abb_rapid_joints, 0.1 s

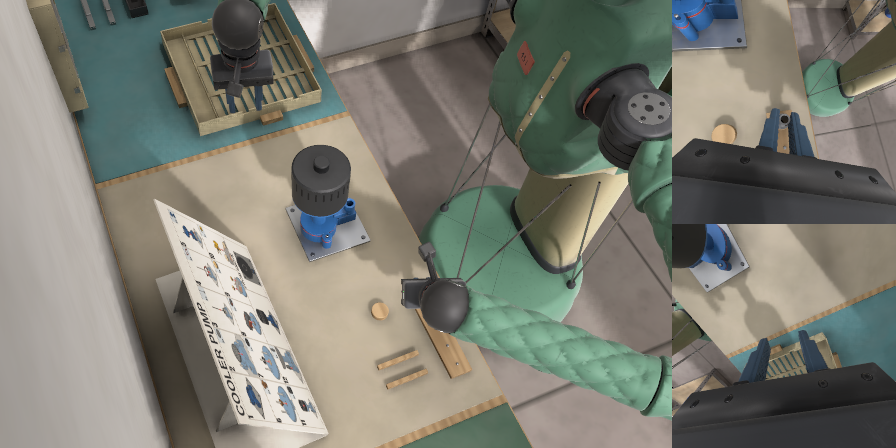R joints 124 30 -116 98 -62 79 -21, 778 -70 209, 0 0 -100, 98 -17 0, 41. L joints 83 82 -85 124 123 -74 -69, 549 341 56, -18 -59 -79, -96 29 -1, 14. Torso joints 553. Base. Camera 987 878 1306, -22 -49 -85, -94 34 5
T_ROB_R: MoveAbsJ [123.6,29.6,-115.7,97.7,-62.3,79.3,-21.0], vmax, fine, tool0;
T_ROB_R: g_MoveTo 40.8;
T_ROB_L: MoveAbsJ [83.4,81.6,-84.5,124.5,123.0,-73.9,-69.5], vmax, fine, tool0;
T_ROB_L: g_MoveTo 14.2;
Set_torso [553.3];
Set_base [0.0,0.0,0.0];

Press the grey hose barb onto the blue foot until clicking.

T_ROB_L: MoveAbsJ [83.4,81.5,-84.5,124.4,123.3,-74.0,-69.5], vmax, fine, tool0;
T_ROB_L: g_MoveTo 6.3;
Set_base [0.1,0.0,0.0];
